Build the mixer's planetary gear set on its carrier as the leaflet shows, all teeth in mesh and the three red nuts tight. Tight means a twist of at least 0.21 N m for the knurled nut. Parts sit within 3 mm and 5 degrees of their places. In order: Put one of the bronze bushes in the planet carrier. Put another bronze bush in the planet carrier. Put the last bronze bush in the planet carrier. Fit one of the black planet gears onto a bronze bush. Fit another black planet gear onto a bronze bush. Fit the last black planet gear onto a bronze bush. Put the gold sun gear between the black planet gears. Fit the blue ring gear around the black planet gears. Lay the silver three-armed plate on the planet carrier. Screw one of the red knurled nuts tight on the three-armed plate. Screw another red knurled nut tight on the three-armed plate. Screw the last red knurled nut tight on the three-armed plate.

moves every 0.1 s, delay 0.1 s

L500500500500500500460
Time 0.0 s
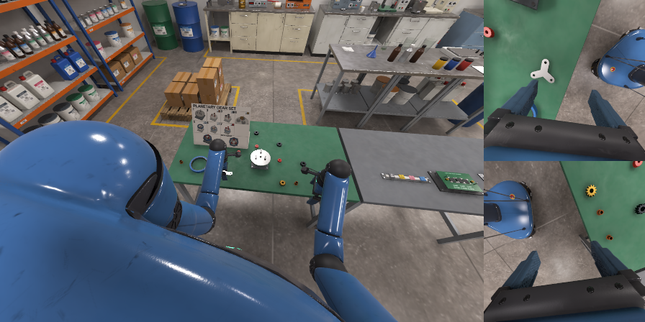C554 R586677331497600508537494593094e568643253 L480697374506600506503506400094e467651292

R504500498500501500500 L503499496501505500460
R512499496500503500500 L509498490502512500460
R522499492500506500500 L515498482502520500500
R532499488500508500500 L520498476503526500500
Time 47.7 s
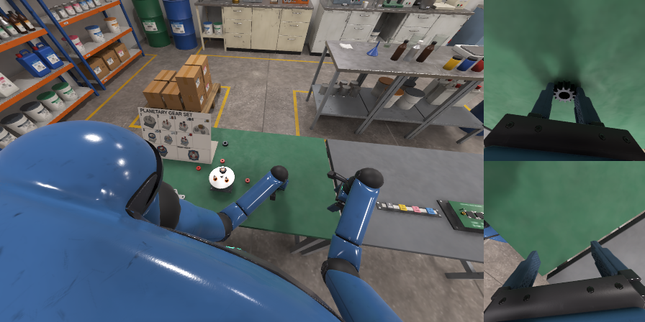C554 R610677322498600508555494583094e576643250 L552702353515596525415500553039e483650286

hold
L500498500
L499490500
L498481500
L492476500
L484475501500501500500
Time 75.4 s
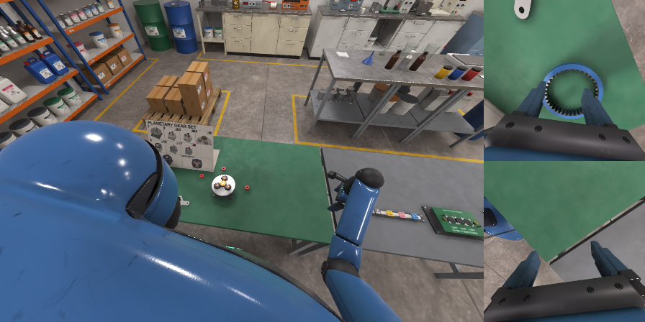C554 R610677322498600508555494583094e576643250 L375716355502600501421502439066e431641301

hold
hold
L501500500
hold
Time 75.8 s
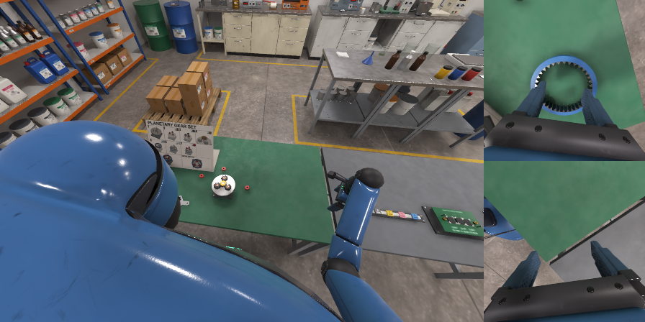C554 R610677322498600508555494583094e576643250 L371717355500600500425500433066e429639303

hold
L500501500
hold
hold
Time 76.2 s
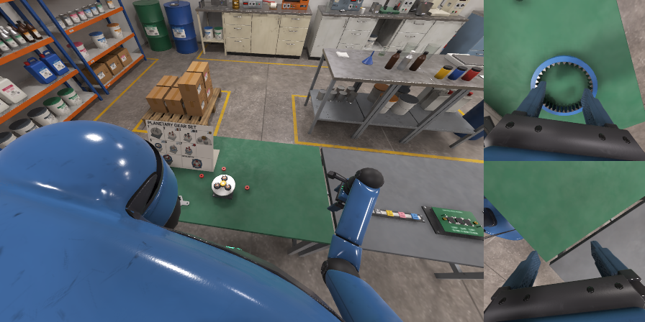C554 R610677322498600508555494583094e576643250 L372717355500600500425500434066e429639303

hold
L498504502
L497509503
L497510502
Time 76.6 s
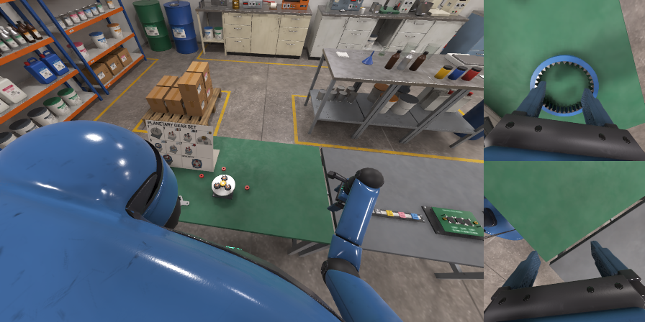C554 R610677322498600508555494583094e575643250 L371718356500600500425500434066e428639303

L497509500500500500528
L498505500
L501502500
hold
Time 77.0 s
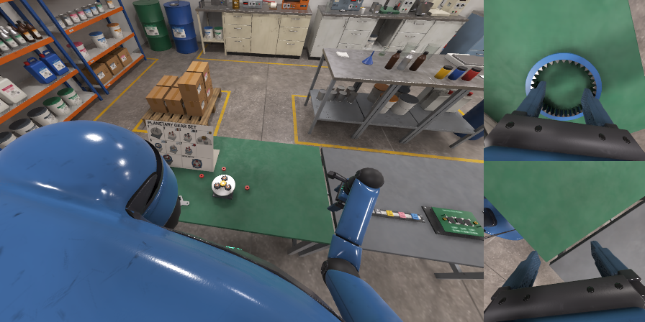C554 R610677322498600508555494583094e576643250 L370722356500600500425500434073e426637305

L501500500
hold
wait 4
L500498500
L501489500
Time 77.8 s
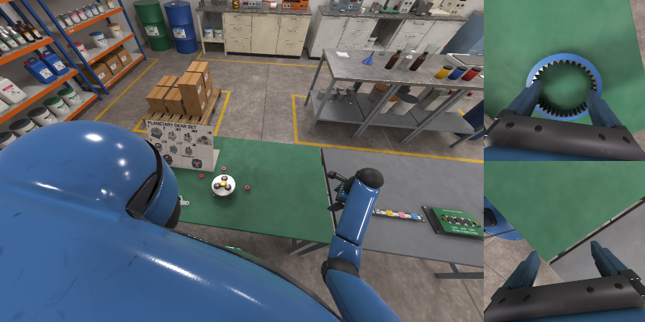C554 R610677322498600508555494583094e576643250 L370722356500600500425500434085e426637305

L503479500500501500500
L509472501501503501500
L520473501501505501500
L534476500500508500500
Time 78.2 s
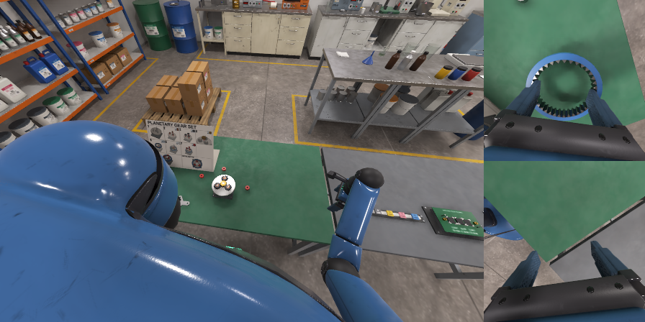C554 R610676322499600508555494583094e576643249 L374714356500600500423500436085e430640302

L544478501500510500500
L550480502500511500500
L552480502500512500500
L552480501500512500500
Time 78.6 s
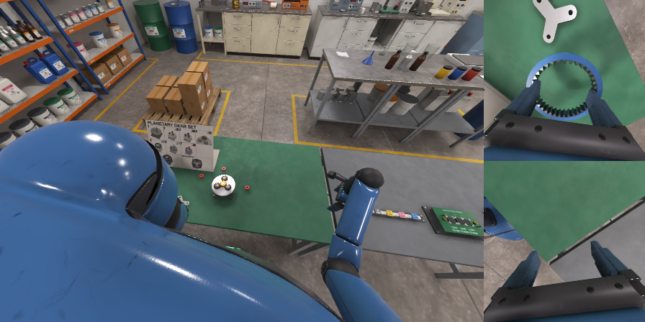C554 R610677322499600508555494583094e576643250 L393705357500600500414500448085e443647296

L551480501500512500500
L552479501500512499500
L552479502500513499500
L553481502500513500500
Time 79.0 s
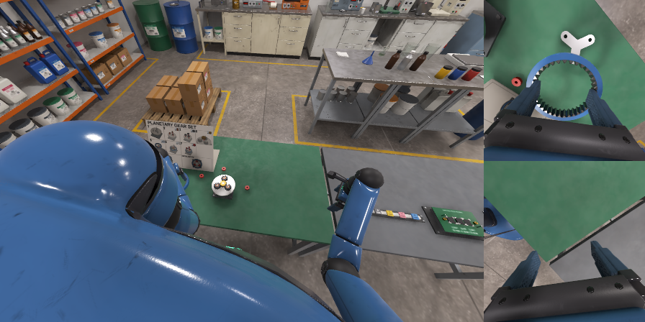C554 R610677322499600508555494583094e576643250 L416697357500600500406500465085e454650289

L553484502500512500500
L554487502500512499500
L555489502500513499500
L555493501500513500500
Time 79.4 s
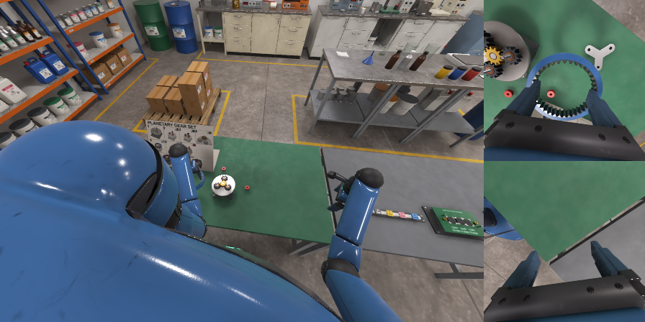C554 R610677322499600508555494583094e576643250 L439691358500600500401500483085e460652284

L555497501500513500500
L555502502500513499500
L553505502500512499500
L545506502500510500500
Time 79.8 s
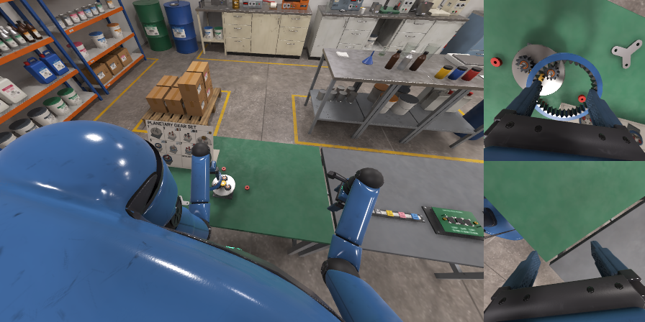C554 R610677322499600508555494583094e576643250 L463692359500600500400500503085e464652282

L535505501500508500500
L522503501501506499500
L512501501
L505499500500501499500
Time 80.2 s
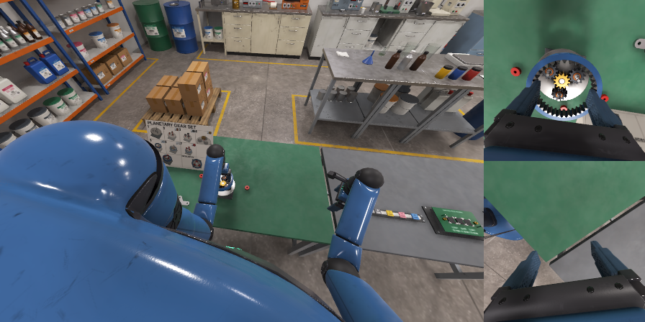C554 R610677322498600508555494583094e575643250 L476695359500600500401500514085e466652281

hold
hold
hold
hold
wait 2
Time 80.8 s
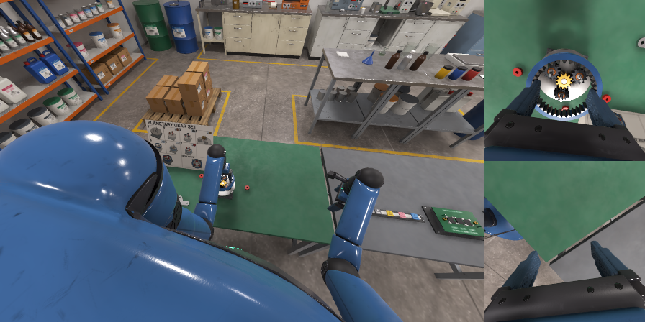C554 R610677322498600508555494583094e576643250 L477695360500600500401500514085e466652282

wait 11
L500506499500500501500
L500514499
L500514498
L500510499
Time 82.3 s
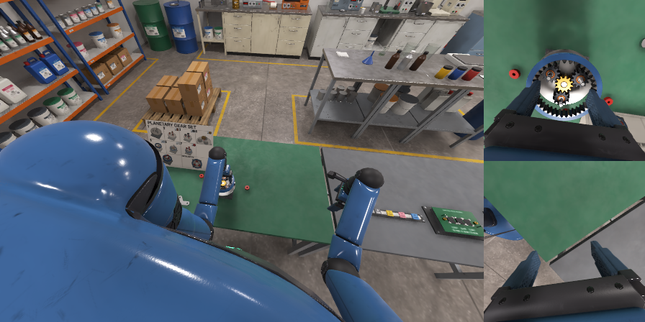C554 R610677322498600508555494583094e576643250 L477699359499600500401499514085e466652281

L500507499
L500504500
hold
hold
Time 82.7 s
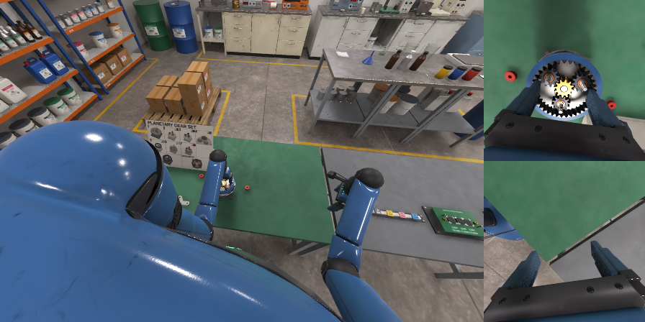C554 R610677322498600508555494583094e576643250 L477703359499600500401499514085e466653280

hold
hold
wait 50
L500500499
L500503499
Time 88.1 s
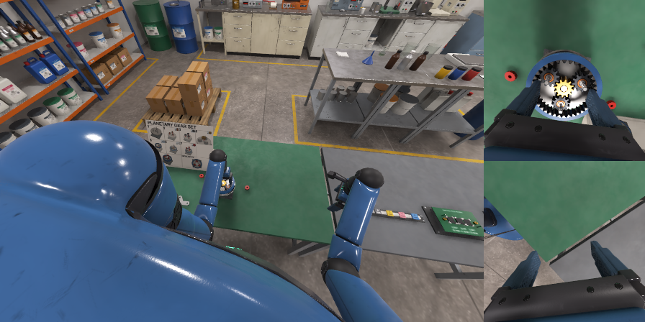C554 R610677322498600508555494583094e576643250 L477703359499600500401499514085e466653281

L500504499
L500503499
L500501499
hold
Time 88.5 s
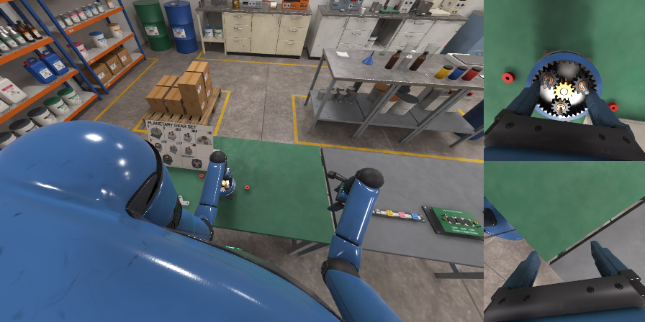C554 R610677322498600508555494583094e576643250 L477706359499600500401500514085e466653280

L500498500500500500494
hold
L500498500500500500494
hold
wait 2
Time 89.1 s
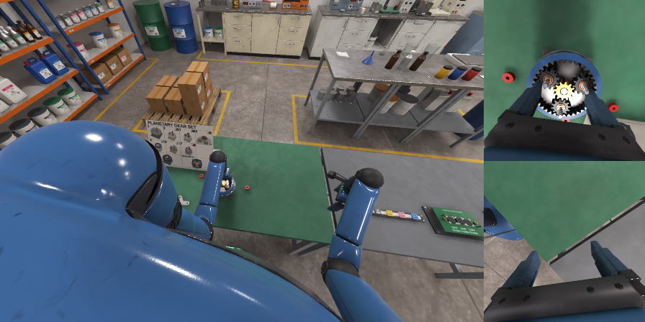C554 R610677322498600508555494583094e576643250 L477706360500600500401500514079e466653281

L500499499
L500491499
L498483499500500500467
L493480499501499500500
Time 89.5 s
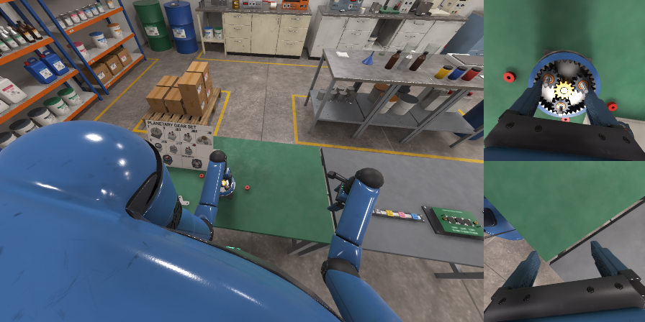C554 R610677322498600508555494583094e576643250 L477704360500600500401500514079e466653281

L485482499502498501500
L472487499503496502500
L461492498504495502500
L454499496505493502500
